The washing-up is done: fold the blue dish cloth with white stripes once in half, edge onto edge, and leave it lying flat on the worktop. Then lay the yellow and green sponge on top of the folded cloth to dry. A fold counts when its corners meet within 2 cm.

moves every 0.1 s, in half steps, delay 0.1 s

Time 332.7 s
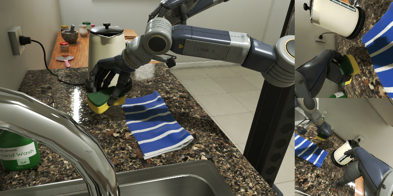C528 R519548459486599497404486476096t515488623i521605625m504606625r487607622l472604602e532546529 L475582402458586472557500418039t516484625i521429626m504431626r487436622l472436609e584546381

L601506510501492498500e582534480
L593530510501492498500e580544494
L580550509501492498500e575548507
L556558508501492498500e556544515
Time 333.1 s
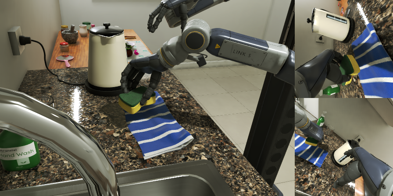C528 R519548459486599497404486476096t515488623i521605625m504606625r487607622l472604602e532546529 L496584404460586469562501421039t516484625i521429626m504431626r487436622l472436609e603554376

L531556506500494500500e533534517
L514546504498496499500
L506530502t499492499
L503514503501498498500t499497500i500498500m500497500r500495501l500493501
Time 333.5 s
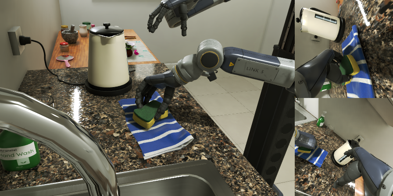C528 R519548459486599497404486476096t515488623i521605625m504606625r487607622l472604602e532546528 L505595404462586467565500424039t516484625i521429626m504431626r487436622l472436609e613562379

Lt499506500i500488500m500486500r500487501l499482501
L501498502500500500500t499512500i500482500m500480500r500475499l499474499
Lt500511499i500484499m500483499r501479498l500481498
Lt500508499i499490499m500490499r501484498l502491498
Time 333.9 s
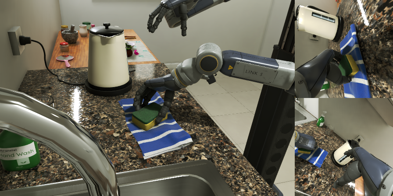C528 R519548459486599497404486476096t515488623i521605625m504606625r487607622l472604602e532546528 L505597405463587467566500425059t515492625i521417626m504418626r487422623l471419611e613563380

Lt500503499i500497499m500497499r500495499l501496498
Lr500499500
Lt500499500i500501500
Ll501501501
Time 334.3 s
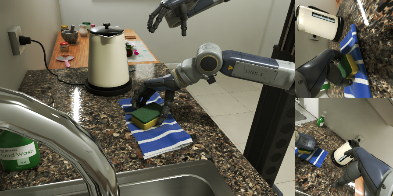C528 R519548459486599497404486476096t515488623i521605625m504606625r487607622l472604602e532546528 L505597405462587467566500425074t515498624i521409625m504409625r488408621l472408608e613563380

hold
Ll501501501
Ll500499500
hold
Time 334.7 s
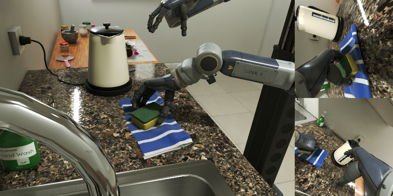C528 R519548459486599497404486476096t515488623i521605625m504606625r487607622l472604602e532546528 L505597404462587467566500425073t515498624i521409625m504409625r488408621l473409609e613563380

Ll499498499
hold
L499498502
Ll500501500
